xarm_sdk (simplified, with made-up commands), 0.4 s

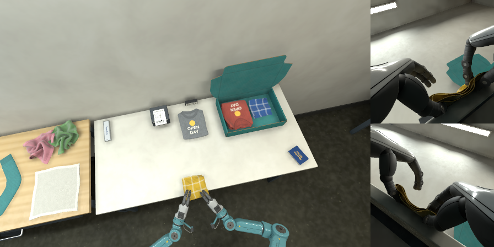R 597 -39 9, 84 44 -31, 28 15 95, 0, tips 16 37 124, 21 52 125, 4 52 125. L 604 43 36, 84 -45 -31, -28 14 -95, 49, tips 15 -15 124, 21 -78 125, 4 -79 125. Base. Camera 444 26 1344, 43 -4 -90, -20 -98 -5
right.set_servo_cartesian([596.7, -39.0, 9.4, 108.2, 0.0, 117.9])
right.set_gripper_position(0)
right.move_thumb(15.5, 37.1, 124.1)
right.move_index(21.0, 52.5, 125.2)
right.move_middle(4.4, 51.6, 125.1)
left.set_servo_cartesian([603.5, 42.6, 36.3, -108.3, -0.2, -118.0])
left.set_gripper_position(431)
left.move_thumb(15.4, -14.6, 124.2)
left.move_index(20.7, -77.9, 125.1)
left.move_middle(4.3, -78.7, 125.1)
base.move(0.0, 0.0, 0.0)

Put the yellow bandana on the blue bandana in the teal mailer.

right.set_servo_cartesian([596.7, -39.0, 9.3, 108.2, 0.0, 117.9])
right.set_gripper_position(1)
right.move_thumb(15.7, 44.5, 121.1)
right.move_index(20.5, 47.8, 123.1)
right.move_middle(4.6, 48.2, 123.4)
left.set_servo_cartesian([602.6, 43.6, 30.7, -108.2, -0.2, -118.0])
left.set_gripper_position(189)
left.move_thumb(15.5, -29.6, 124.3)
left.move_index(20.7, -66.1, 125.2)
left.move_middle(4.3, -64.1, 125.2)
base.move(0.1, -0.2, 0.0)
